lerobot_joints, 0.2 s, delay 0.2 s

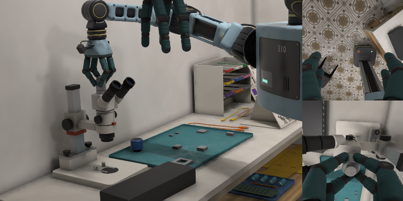R joints 126 60 -118 79 106 -97 63, 506 -410 315, 0 0 -100, 67 -74 0, 6, tips 20 -14 131, 19 8 129, -19 8 129, -19 -3 128. L joints 132 34 -102 66 -63 115 -56, 495 236 485, 0 0 -100, 0 -100 0, 112, tips 19 66 131, 19 -66 131, -19 -66 131, -19 66 131. Torso joints 680. Base. Camera 773 1108 567, -27 -94 -20, -96 28 -5
{"right_j1.pos": 126.3, "right_j2.pos": 59.9, "right_j3.pos": -118.3, "right_j4.pos": 78.7, "right_j5.pos": 106.1, "right_j6.pos": -97.2, "right_j7.pos": 63.5, "right_grip.pos": 5, "right_thumb_x.pos": 19.5, "right_thumb_y.pos": -14.1, "right_thumb_z.pos": 130.8, "right_index_x.pos": 18.6, "right_index_y.pos": 8.2, "right_index_z.pos": 129.0, "right_middle_x.pos": -18.6, "right_middle_y.pos": 8.2, "right_middle_z.pos": 129.0, "right_ring_x.pos": -18.6, "right_ring_y.pos": -2.9, "right_ring_z.pos": 127.7, "left_j1.pos": 132.1, "left_j2.pos": 34.5, "left_j3.pos": -102.0, "left_j4.pos": 66.0, "left_j5.pos": -62.6, "left_j6.pos": 115.0, "left_j7.pos": -56.0, "left_grip.pos": 100, "left_thumb_x.pos": 18.6, "left_thumb_y.pos": 66.1, "left_thumb_z.pos": 131.0, "left_index_x.pos": 18.6, "left_index_y.pos": -66.1, "left_index_z.pos": 131.0, "left_middle_x.pos": -18.6, "left_middle_y.pos": -66.1, "left_middle_z.pos": 131.0, "left_ring_x.pos": -18.6, "left_ring_y.pos": 66.1, "left_ring_z.pos": 131.0, "t1.pos": 680.2, "forward.pos": 0.0, "left.pos": 0.0, "turn_left.pos": 0.0}

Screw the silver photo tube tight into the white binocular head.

{"right_j1.pos": 129.3, "right_j2.pos": 59.3, "right_j3.pos": -122.5, "right_j4.pos": 79.2, "right_j5.pos": 107.9, "right_j6.pos": -95.7, "right_j7.pos": 122.8, "right_grip.pos": 0, "right_thumb_x.pos": 18.5, "right_thumb_y.pos": -2.8, "right_thumb_z.pos": 126.8, "right_index_x.pos": 18.6, "right_index_y.pos": -0.2, "right_index_z.pos": 125.5, "right_middle_x.pos": -18.6, "right_middle_y.pos": -1.5, "right_middle_z.pos": 124.8, "right_ring_x.pos": -18.6, "right_ring_y.pos": -0.4, "right_ring_z.pos": 125.9, "left_j1.pos": 132.1, "left_j2.pos": 34.6, "left_j3.pos": -102.0, "left_j4.pos": 66.2, "left_j5.pos": -62.6, "left_j6.pos": 115.0, "left_j7.pos": -55.9, "left_grip.pos": 100, "left_thumb_x.pos": 18.6, "left_thumb_y.pos": 66.1, "left_thumb_z.pos": 131.0, "left_index_x.pos": 18.6, "left_index_y.pos": -66.1, "left_index_z.pos": 131.0, "left_middle_x.pos": -18.6, "left_middle_y.pos": -66.1, "left_middle_z.pos": 131.0, "left_ring_x.pos": -18.6, "left_ring_y.pos": 66.1, "left_ring_z.pos": 131.0, "t1.pos": 680.4, "forward.pos": -0.1, "left.pos": 0.0, "turn_left.pos": 0.0}
